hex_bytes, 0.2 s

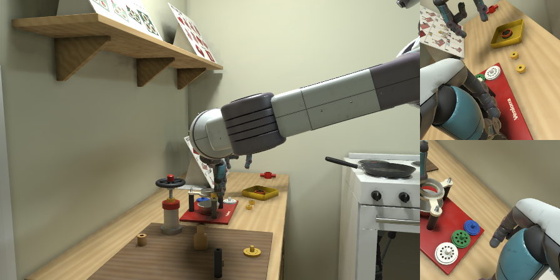R 121 291 1510, 0 100 0, -100 0 -1, 38, tips 22 18 153, 21 98 155, 8 54 93. L 30 345 1254, 2 100 -1, -14 -1 -99, 1, tips 26 -50 151, 33 -67 153, 10 -76 155. Base. Camera 457, 0 12 99, 100 1 0

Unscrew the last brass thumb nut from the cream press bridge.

800800800800800800AEC8008008008008008008008008007F58027D8800800800F5B7F48738288107AC8138077BD81C800800800
